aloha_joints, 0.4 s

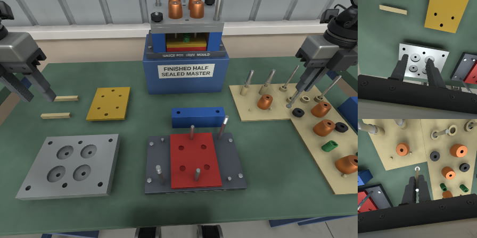R joints 117 61 -117 100 -79 84 33, 444 -323 137, 1 -1 -100, 6 -100 1, 7. L joints 124 69 -114 117 -76 92 46, 370 300 174, 0 0 -100, 0 -100 0, 39. Torso joints 380. Base. Head 0 52. Camera 115 0 418, 62 0 -79, 0 -100 0
[2.168, 1.207, -1.993, 2.047, -1.322, 1.604, 0.801, 0.36, 2.039, 1.060, -2.050, 1.749, -1.374, 1.468, 0.569, 0.06, 0.380, 0.000, 0.000, 0.000, 0.001, 0.907]

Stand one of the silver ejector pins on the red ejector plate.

[2.168, 1.208, -1.993, 2.048, -1.323, 1.603, 0.801, 0.36, 2.042, 0.977, -1.987, 2.102, -1.358, 1.427, 1.000, 0.00, 0.380, 0.000, 0.000, 0.000, 0.000, 0.906]
